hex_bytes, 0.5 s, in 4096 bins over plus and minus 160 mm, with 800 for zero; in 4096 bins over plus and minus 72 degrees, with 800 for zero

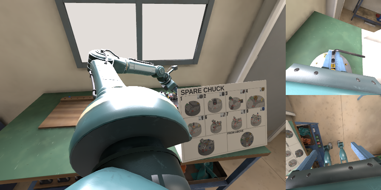R 452 157 -81, 0 100 0, 18 0 -98, 110. L 221 382 616, 69 70 18, 25 1 -97, 12. Base. Head 80 34. Camera 490, 0 56 83, 100 0 0

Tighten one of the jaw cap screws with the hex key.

80080080080080080000088680A6EF7D67E9825E30800800800800800
